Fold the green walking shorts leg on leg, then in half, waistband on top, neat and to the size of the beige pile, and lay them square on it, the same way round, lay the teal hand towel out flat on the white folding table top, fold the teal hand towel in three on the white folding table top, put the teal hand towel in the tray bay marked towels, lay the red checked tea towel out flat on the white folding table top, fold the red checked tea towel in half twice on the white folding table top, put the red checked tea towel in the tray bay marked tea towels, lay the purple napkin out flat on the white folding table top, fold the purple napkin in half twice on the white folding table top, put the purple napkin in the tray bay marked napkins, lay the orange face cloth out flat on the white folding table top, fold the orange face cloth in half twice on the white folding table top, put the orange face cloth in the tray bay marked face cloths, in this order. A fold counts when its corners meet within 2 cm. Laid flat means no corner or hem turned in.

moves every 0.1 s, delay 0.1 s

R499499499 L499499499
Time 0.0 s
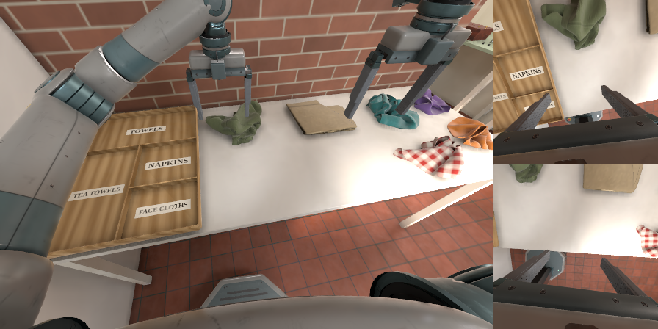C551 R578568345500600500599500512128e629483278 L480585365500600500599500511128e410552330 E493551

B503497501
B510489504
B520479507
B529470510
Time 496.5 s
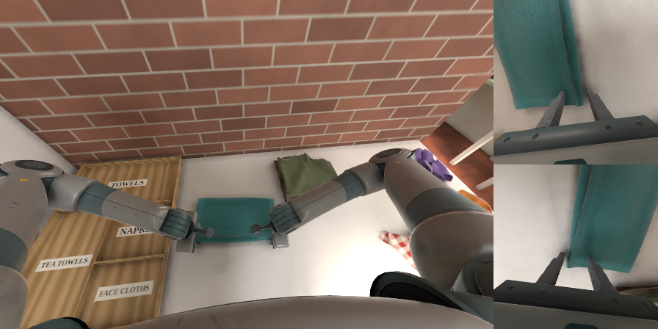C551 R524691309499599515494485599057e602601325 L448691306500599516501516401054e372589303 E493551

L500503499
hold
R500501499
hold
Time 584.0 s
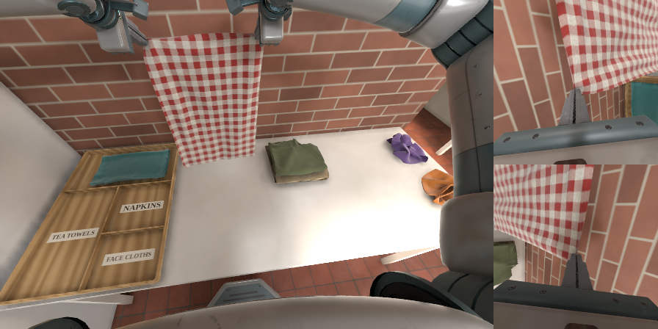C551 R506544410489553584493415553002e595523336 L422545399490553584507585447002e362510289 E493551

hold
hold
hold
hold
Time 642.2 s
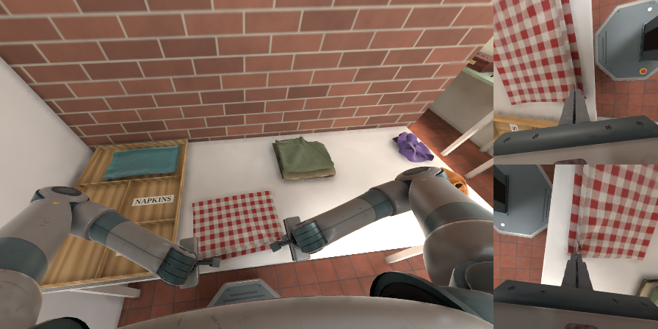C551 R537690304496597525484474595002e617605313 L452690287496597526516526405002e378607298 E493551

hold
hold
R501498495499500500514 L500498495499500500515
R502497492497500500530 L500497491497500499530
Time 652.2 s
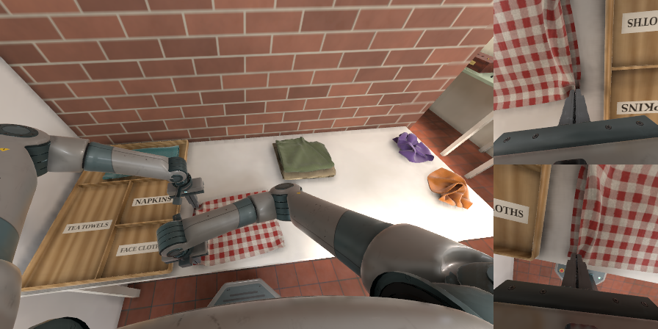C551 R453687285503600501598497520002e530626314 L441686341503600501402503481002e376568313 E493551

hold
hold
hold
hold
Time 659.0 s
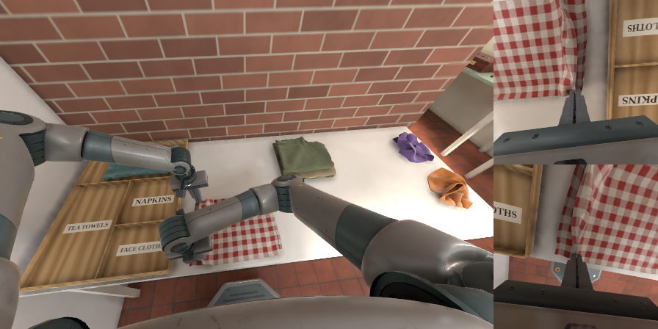C551 R457683287506600501598493519003e531622318 L446678342503600501402503481002e378564315 E493551

hold
R498502499500500501500 L498505498500500501500
R495506498499500502500 L493514497
R490510497499500503500 L488523496500500502500
R487512496499500505514 L484530496500500502514
R486511496499500505512 L484528496500500502508
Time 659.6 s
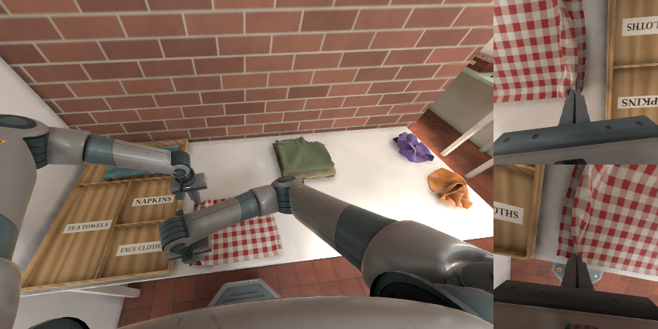C551 R455685287505600501598495519003e531623317 L443683341502600501402502481002e378566314 E493551

R487508496499500504534 L487521497500500502510
R489506498500500503500 L491513497
R491504498500500502534 L495507498500500501515
R494499499 L498500498
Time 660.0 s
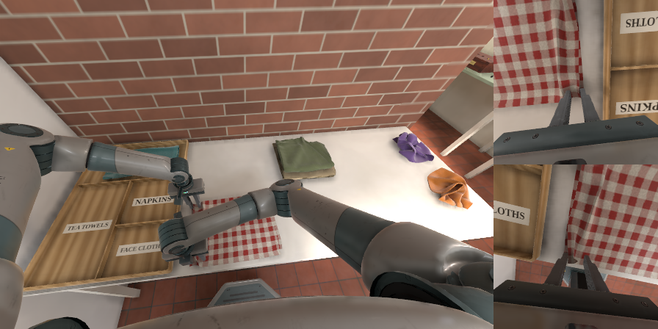C551 R451688286500600500598500519050e530624315 L439690341500600500402500481030e377571313 E493551

R497493500 L500493498e500494501
R501486501 L501484497e498488501
R505479501 L502477497
R506481501 L502478497
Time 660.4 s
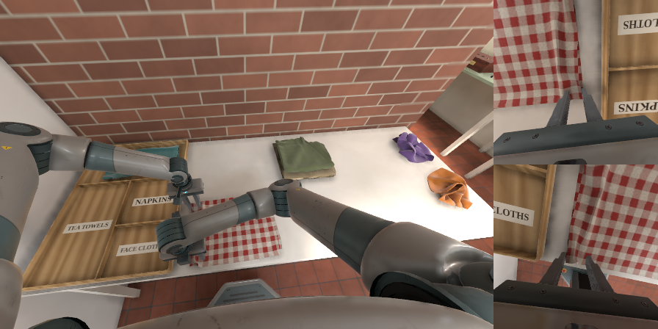C551 R450686286500600500598500519050e529624315 L439688340500600500402500481030e377569313 E493551

L502485497
R502494500
hold
L501498499
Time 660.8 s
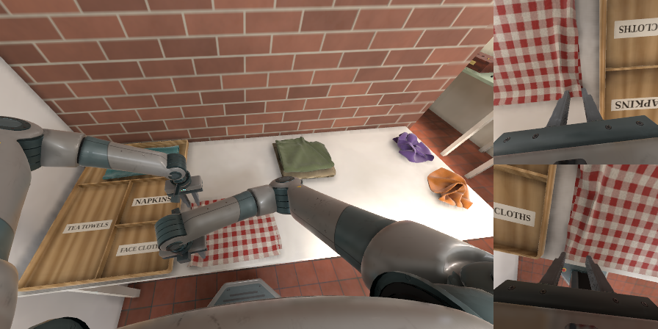C551 R451682286500600500598500519050e529622317 L439683340500600500402500481030e376565313 E493551

hold
R502499499500500500503
R507498501500497500500 L501498498500497500500
R516497503500492500494 L501496497500492500500
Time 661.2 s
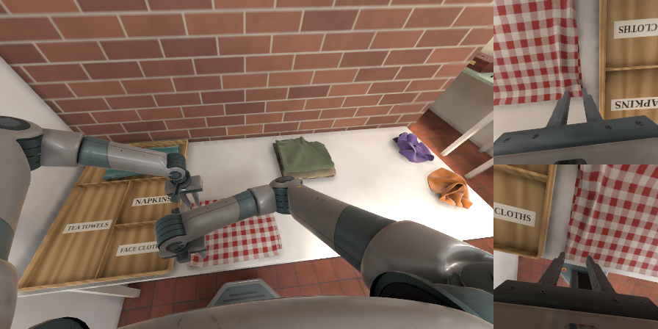C551 R451682286500600500598500519053e529622317 L439683340500600500402500481030e376565313 E493551

R527495506500486500500 L500494494500486500500
R537494508500481500500e531485521 L499493490500481500504
R543494510500478500500 L499492486500478500500
R546495510500476500496 L500492484500476500497
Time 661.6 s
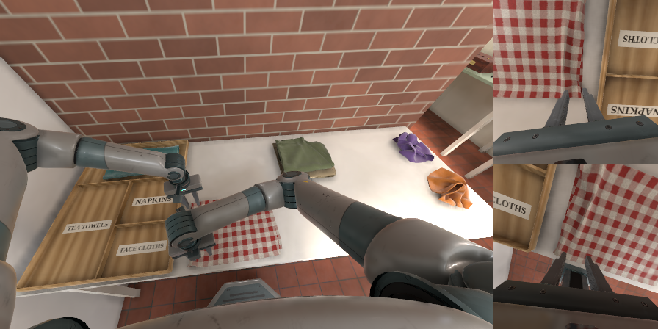C551 R459681288500600500594500534047e535620320 L439681338500600500406500466034e374566312 E493551

R548495509500475500500 L501492482500476500500
R550495509500475500500 L502492480500475500500
R549495509500475499500 L502494478500475500500
R547496507500475499497 L503495477500475500500
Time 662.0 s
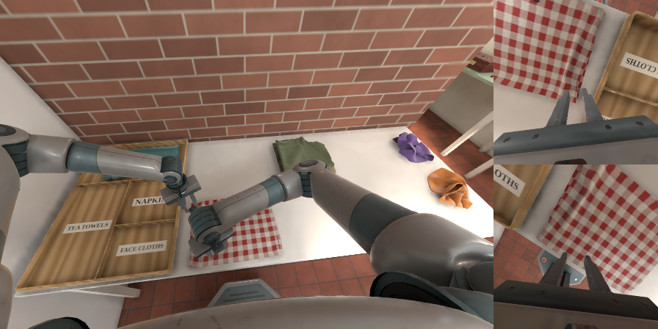C551 R473680292500600500582500558043e548615327 L438679332500600500418500443031e371567309 E493551

R546497506500475499500e540478515 L503496475500475500500e494507493
R546498504500475500500e541477513 L503497474500475500504
R546498504500475500500 L503498473500475500500
R546497503500475500497 L503499471500475500497
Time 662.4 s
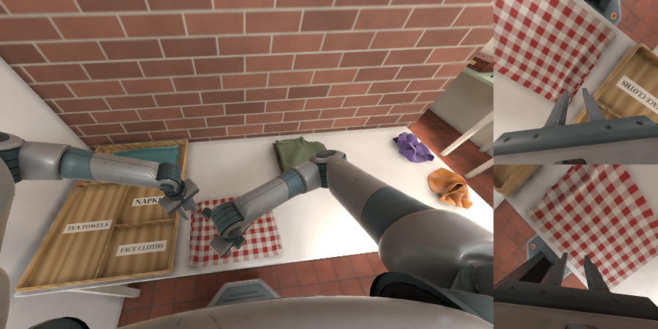C551 R489679294500600500560500580040e564607333 L439678324500600501439501421035e367569305 E493551

R546498503500476499500 L504500468500475500500
R546499503500476499500 L504500464500475500500
R545500501499475499500 L505500461500475500500
R543501500499475500497 L504500457499475500500
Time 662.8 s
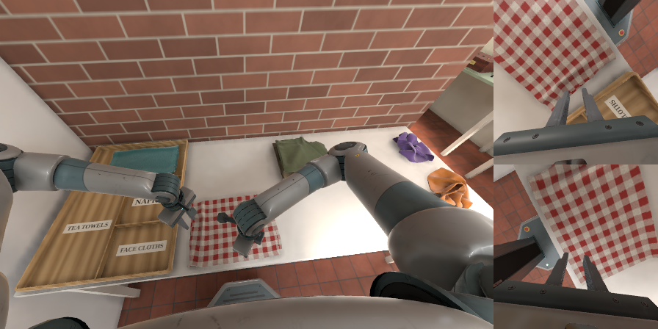C551 R503679295500600500537500593037e577601334 L440678314500600501463501407032e364574302 E493551

R542501499500475500507 L505501455499475500500
R541502499500475500500 L506502453500475500500
R542502497500475500500e535478498 L507503451500475501500e498526487
R542503496500475500500 L508503448500475501500e500529487
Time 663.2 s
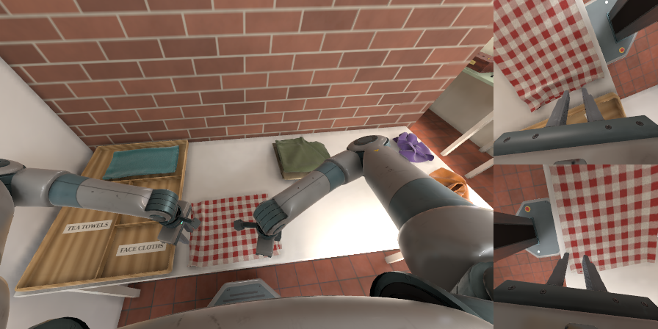C551 R514679295500600500514500599034e586596334 L441679301500600500486500401032e363580298 E493551

R538502495500478500500 L508503452500478500500e502528488
R531502496500482499503 L508502459500482500500
R520500497500488499500 L505501472500488500500
R511500498500493499495 L503500484
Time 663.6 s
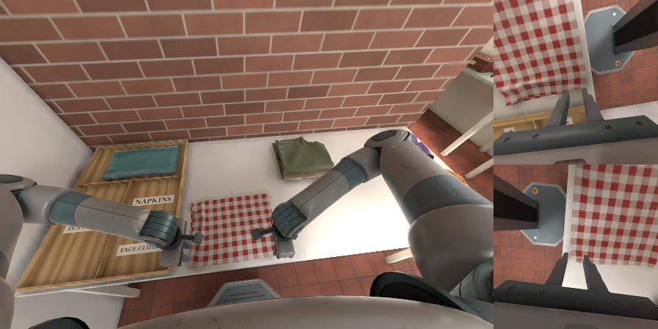C551 R525680295500600500491500600037e596590333 L444680288500600501509501400032e362589294 E493551

hold
hold
R501499499
hold
hold
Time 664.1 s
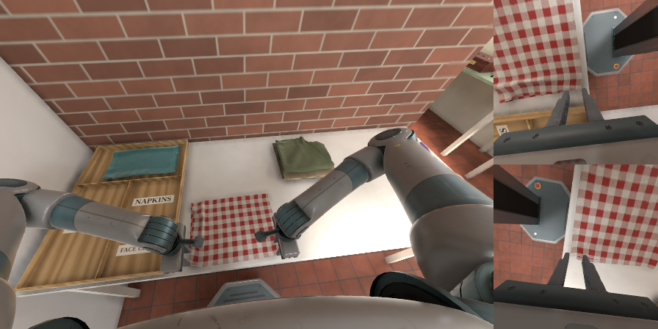C551 R527680294500600500487500599032e598589333 L444680285500600500513500401032e363591293 E493551

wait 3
R499500499 L500500499
hold
L499500499
hold
hold
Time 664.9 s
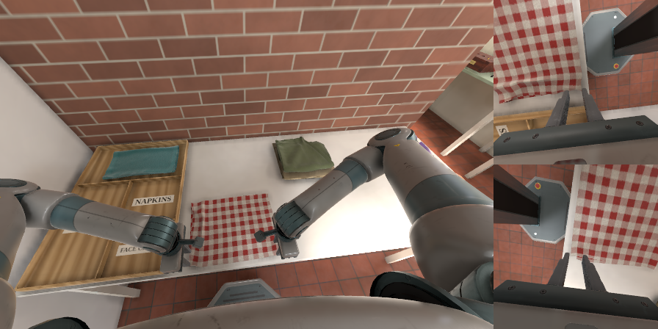C551 R527680294500600500487500599032e598589333 L444680285500600500512500401032e363591293 E493551

hold
R500507498500500500503 L502508496
R500515496500499500500 L503517493500499500503
R501525495501499500500 L503526490
R501530494501498501495 L502530490501500500496
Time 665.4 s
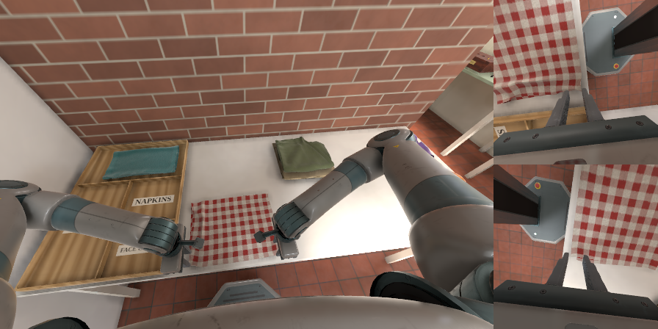C551 R527683294501600500486500599035e598592332 L444683284500600500513500401035e364595292 E493551

R501531495 L502531492
R501528496 L502529495
R501523498 L502523497
R500517499 L501516498
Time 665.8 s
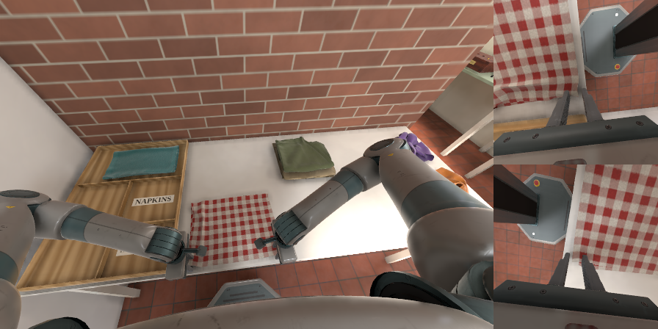C551 R527692293500600501485499599030e598598329 L445693282500600501513501401031e365600290 E493551

L501509499
hold
hold
hold
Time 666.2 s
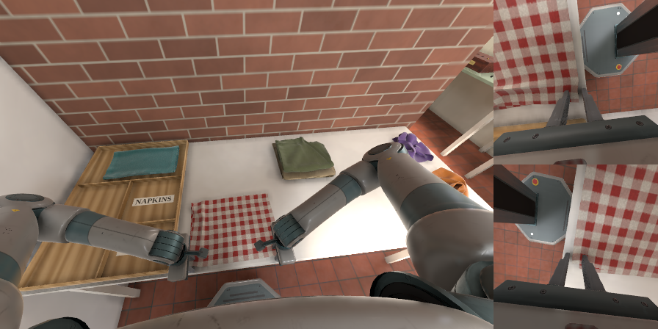C551 R527695293500600501485499599030e598599329 L445695283500600502513502401031e365601290 E493551

R500504500499500500495 L501505499499500500494
R500504501499500500490 L501504500499500500490
R500504501 L500504501
R500505501499500500494 L500504501499500500494
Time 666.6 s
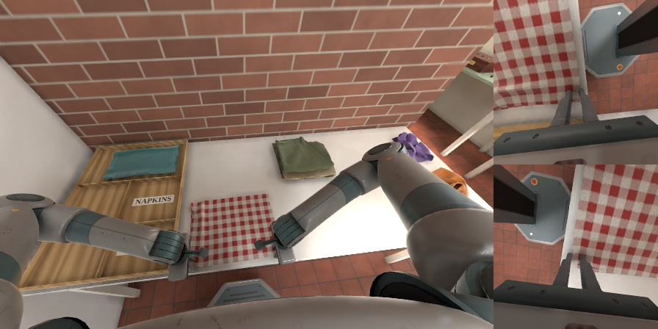C551 R527695294500600501485498599021e598598329 L445695283499600502513502401021e365601290 E493551

R500505502 L499504503
R500505502500500500494 L499504503499500500494
hold
R500505503500500499495 L498504503499500500493
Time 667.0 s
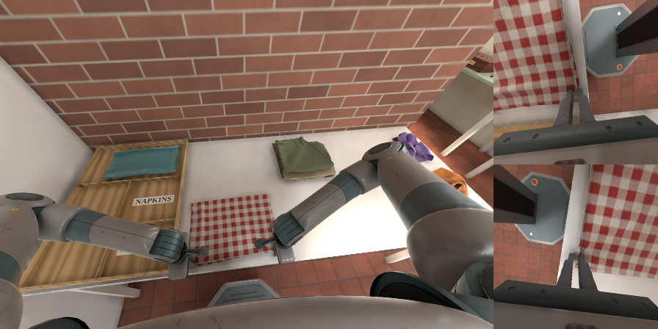C551 R527695294500600501485498599012e598598330 L445695284500600502513502401013e365601290 E493551

Re497497503 L498504504500500500494
R500505504 L498504503500500500495
R500504504 L498504504500500500495
L499504503500500501495
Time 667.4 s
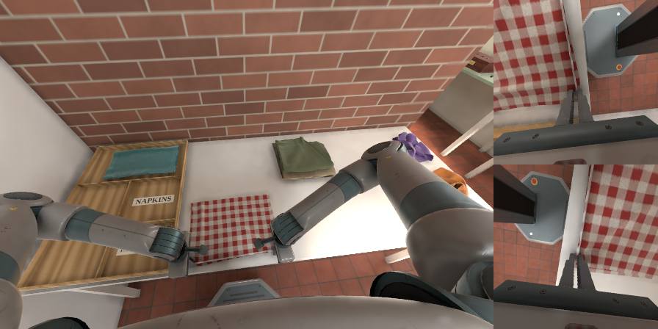C551 R526695295500600501484499599008e597598330 L445695284500600501513501401010e365600290 E493551

L499504503500500501495
R501504502500501500500 L499504502500500501495
hold
hold
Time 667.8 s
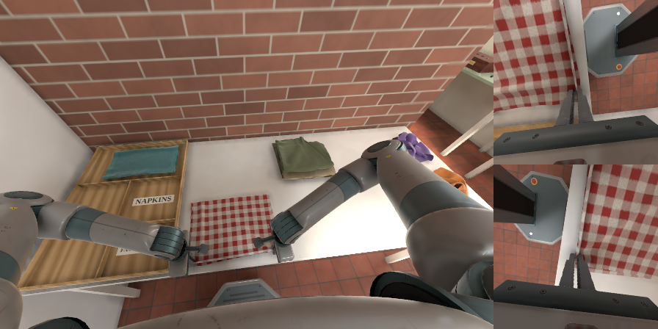C551 R526695296500600501485499599007e597597330 L445695285500600501512501401009e365600291 E493551

hold
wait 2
R501502501 L499503502
R500500501 L499501502
R500495501 L498496502e498494502
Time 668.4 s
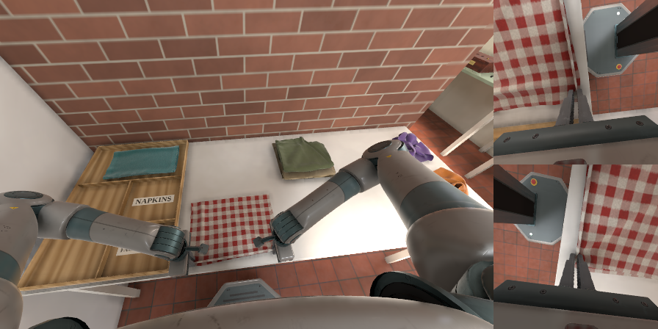C551 R526695296500600501485499599006e597597330 L445695285500600501512501401009e365600291 E493551

R500489502 L497489503e497490503
R500479504500500500495 L498479506e495484506
R501471507 L499472508e495481508
R501469509 L500467510e495478509
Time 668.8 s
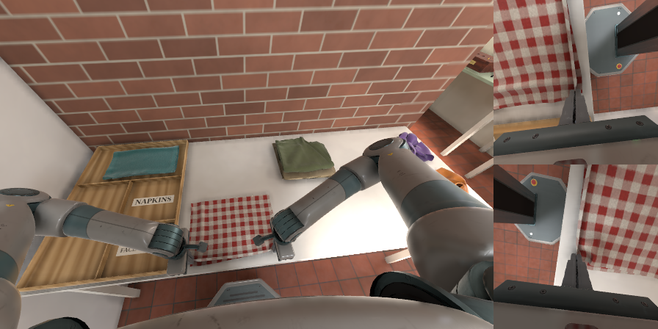C551 R526691296500600501485499599001e597596330 L444691285499600501513501401002e365598291 E493551

R502472509 L500471509e496479508
R501481507 L500480506e497485506
Le498492503
hold
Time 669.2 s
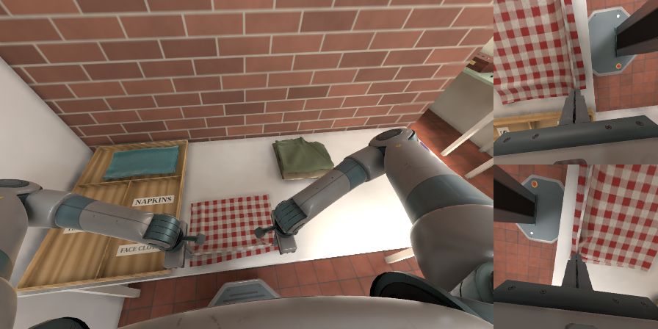C551 R526683299500600501485499599001e599589332 L444683288500600501513501401002e363592293 E493551

hold
hold
hold
R500495508 L499496509501499500500
R499490517501499500500 L499491519
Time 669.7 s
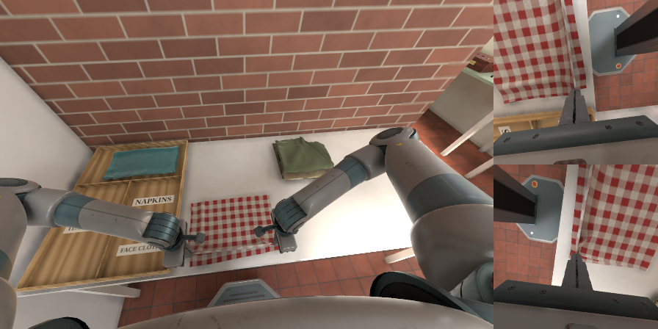C551 R527683299500600501485499599001e599588333 L444682289499600501513501401002e363591293 E493551

R498483530 L498485532502498500500
R497477538502499500500e503466510 L498480539502498500500
R497473544 L496474545502497500500
R496470547502499500500 L495469547e498466513
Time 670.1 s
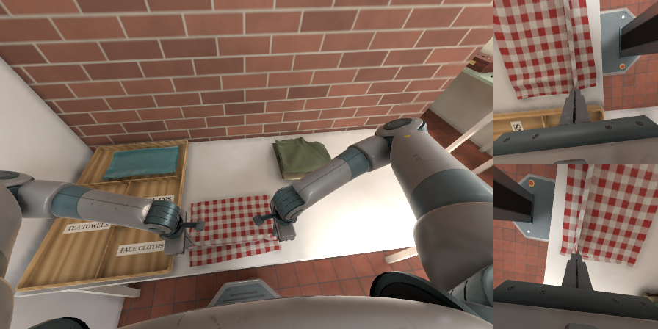C551 R526678308500600502484498599001e600582334 L443678298499600502515503401002e363587295 E493551

R496465549 L494464549e498462513
R495461551 L493460551e499460512
R494456554 L493456550
R493453557 L493454549
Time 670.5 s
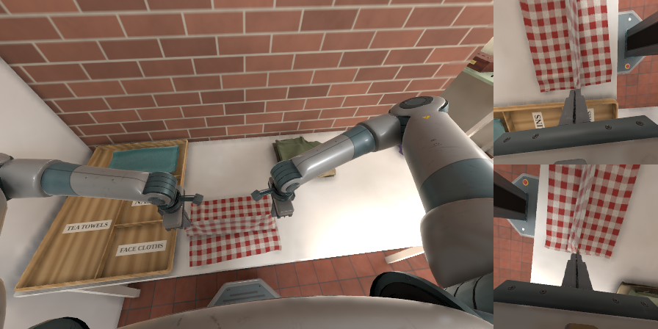C551 R524666324500600504483497599001e601569337 L441667314499600503516503401002e362576299 E493551

R492456557 L492458549
R492461557 L492464551
R493470556499500500500 L491472552
R494477557e490482505 L491478553
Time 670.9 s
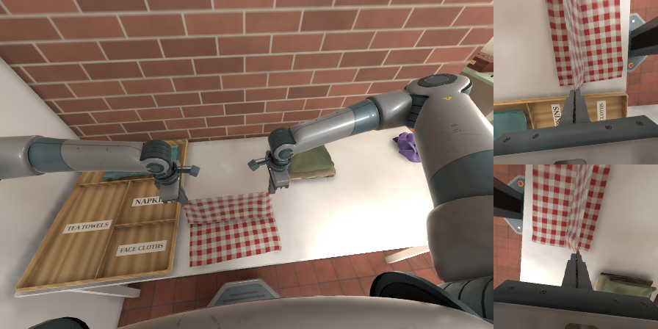C551 R522653344500600503483497599001e601555338 L438653332500600503516503401002e362563302 E493551

R493483556499500500500 L491483554499499500500
R492486556499500500500 L491486554
R492490555 L491490553499500500500
R493493553499500500500 L491492552499500500500e518494517
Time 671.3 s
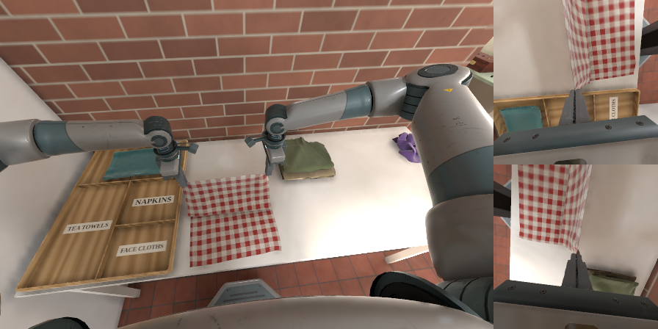C551 R519649362500600501483499599001e596552340 L436650349500600501517501401002e365561305 E493551

R494495545e479501508 L492495545
R496498534 L493497535
R497499521 L495498521
L497499510
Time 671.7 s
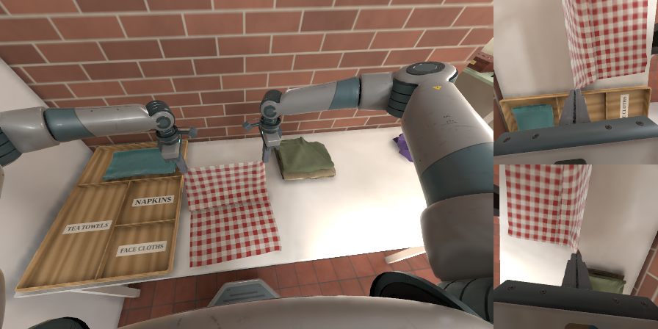C551 R517647373500600500483500599001e592552341 L433648360500600500517500401002e369559308 E493551

hold
hold
hold
hold
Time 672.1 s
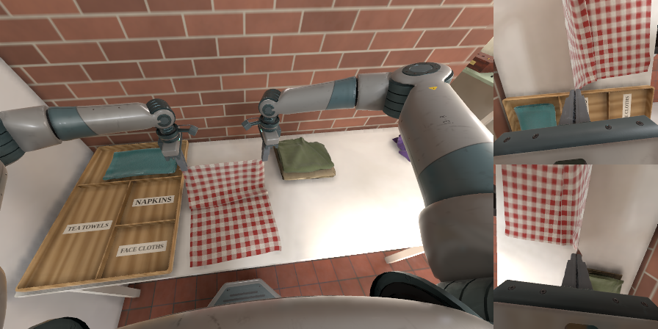C551 R517648375500600500483500599001e591552342 L433648362500600501517501401002e370559309 E493551

hold
R501499499
hold
R502499494 L501499493
R504500484501500500500 L503499483501500501500
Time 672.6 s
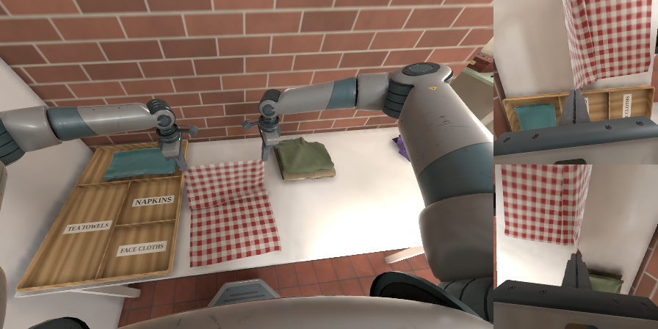C551 R517648375500600500483500599001e591552342 L433649362500600501517501401002e370559309 E493551

R505502472502500500500 L505501470502500501500
R506505459504500500500 L508503459504500501500
R507507451505500500500e517501494 L510507451504500501500
R508510447505500501500e518503493 L511510447505500501500
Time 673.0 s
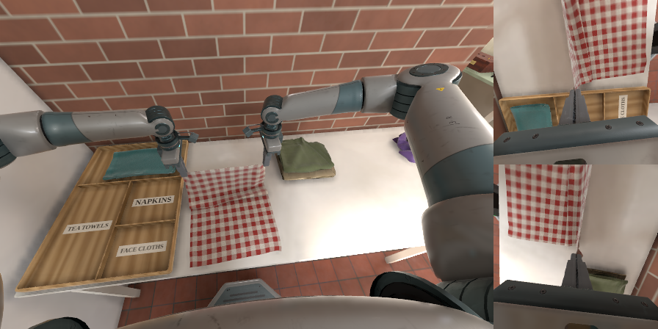C551 R518649367500600503483497598001e594552340 L435649354499600503517503401002e367559306 E493551

R509514447505500501500e515506494 L511515445505500501500
R509519447505500501500 L512519445505500501500
R509523446505500501500 L512523447505500501500
R509528445505500501500 L512526448505500500500
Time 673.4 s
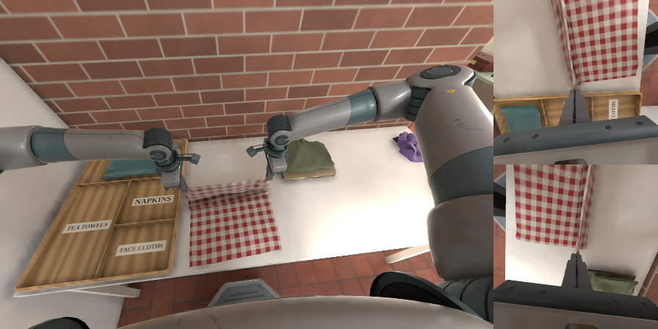C551 R521653349499599510483490598001e600554338 L438654335498599510517510402002e363563302 E493551

R509532447505500501500 L510529449505500500500e499527493
R508534450505500501500 L509532450505500500500e501531493
R508534454505500501500 L507532452505500501500e503533493
R507533458504500501500 L506533455504500501500e503535492
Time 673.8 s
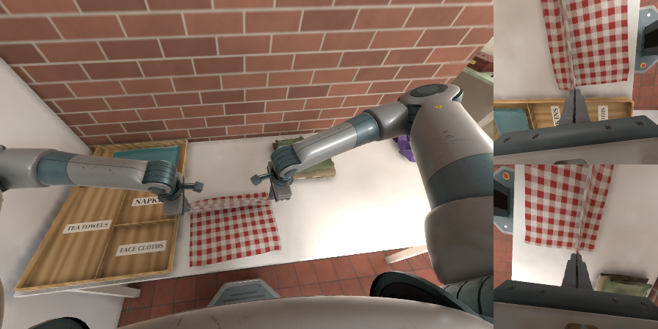C551 R523663336498599515483485597001e602562337 L441663322497599515517515403002e362571301 E493551

R506532461504500501500 L505532458504500500500e504535492
R506532463503500501500 L506532461503501500500e505536491
R505532464503500501500 L506533463503501500500e506537491
R505531466503500501500 L506534465e508537490
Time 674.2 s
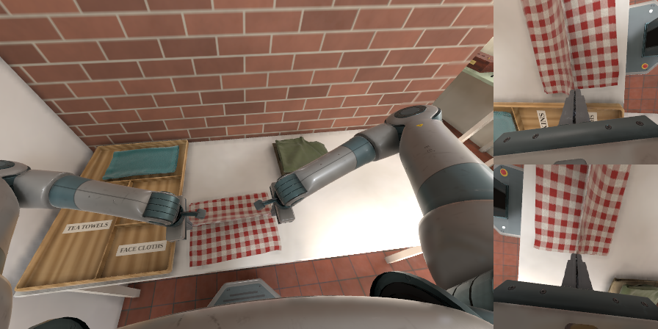C551 R525673324497598519483481597001e602574336 L443673309497598519516519403002e364582298 E493551

R505529469 L505532469502500500500e508534490
R504524475502500500500 L503526475502500501500e506527491
R503517482502500500500 L502518484e504518493
L501510491501500500500e502510496
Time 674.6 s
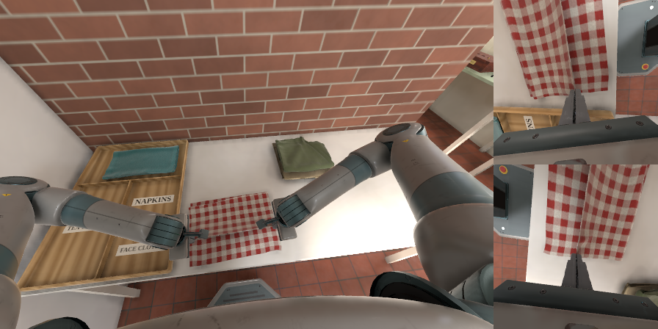C551 R527682315496598521483478596001e601585333 L444683301496598521516522404002e366593295 E493551

R501504495 Le501504498
L500501498
hold
hold
R502503496 L501502495
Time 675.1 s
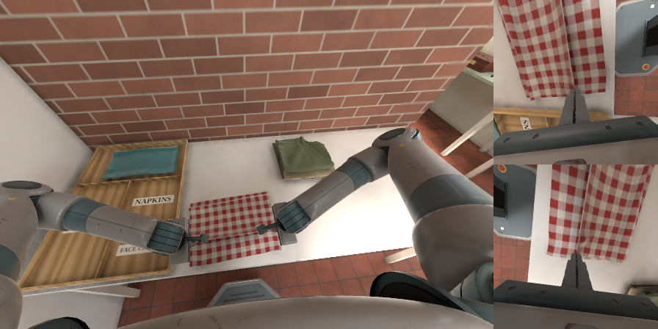C551 R527684313496597522483477596001e601588332 L444685299496598522516522404002e366595294 E493551

R503507492 L502505492
R505511487 L504510487
R506513485 L505513485
R506513485 L505513485
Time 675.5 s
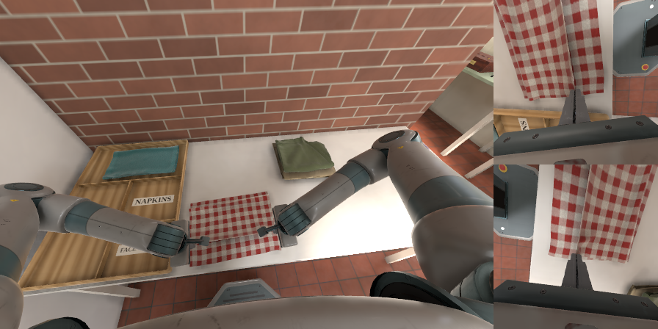C551 R528686311496597522483478596001e601591330 L445687297496598522516522404002e367598293 E493551

R505511487 L504511488
R503507491 L502507492
hold
hold
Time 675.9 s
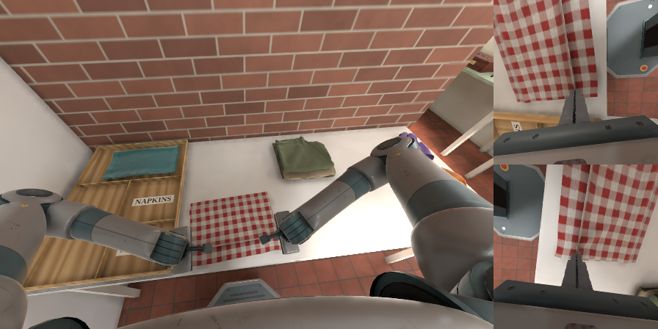C551 R529690308496597522483477596001e602594329 L446690294496598522516522404002e368602292 E493551

hold
hold
hold
R501498495500500500514 L500498494501500500514
R502496490499500500533 L501497490500500500532
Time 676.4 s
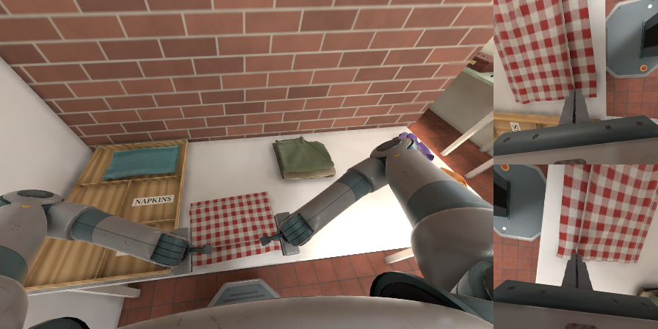C551 R529690307496597522483478596004e602595329 L446690293496598522516522404002e368602292 E493551

R502494486496500499500 L503495485496500500500
R502491485492500499500 L504491484492500499500
R501484494488500498500 L502483493487500498500e496476512
R499477506485500497500 L499475505485500498500
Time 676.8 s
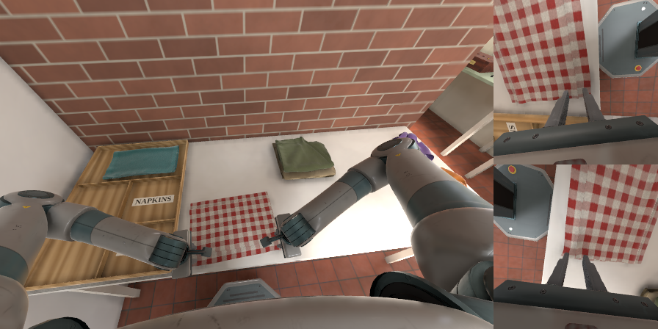C551 R530688303497598517483482597034e602594329 L447689290497598517516518403034e368602292 E493551

R496473516485500497500 L498470517485500497500
R495473520487501498500 L499470522488500498500
R495480515e498468511 L500478517492500498500
hold
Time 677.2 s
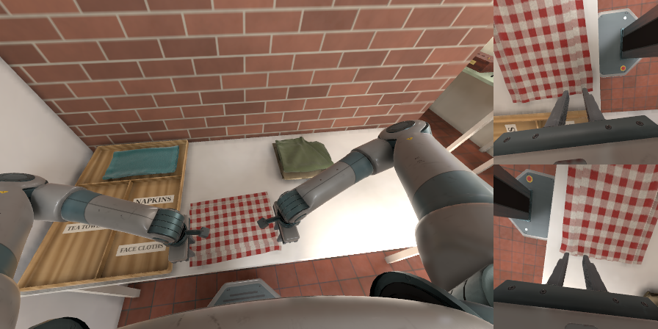C551 R529680308500600502483498599034e602580333 L446680295499600502516502401034e366589297 E493551

R499494502 L500494503
hold
hold
hold
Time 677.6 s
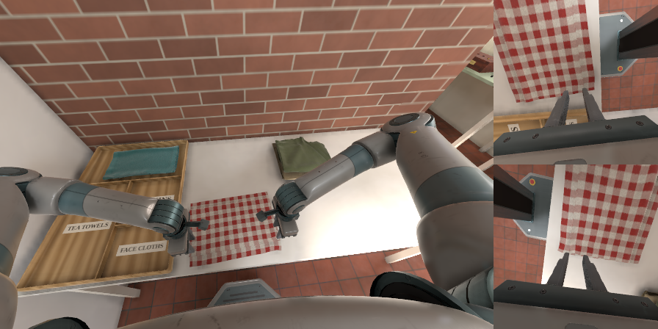C551 R528679309500600500484500599034e602578335 L446679296500600500516500401034e365587298 E493551

R496499498500504500505 L502499505500504500505
R492499495500509500513 L503498512500509500514
R486498493500515500500 L506497521500515500500
R482498491500519500509 L508496529500519500508
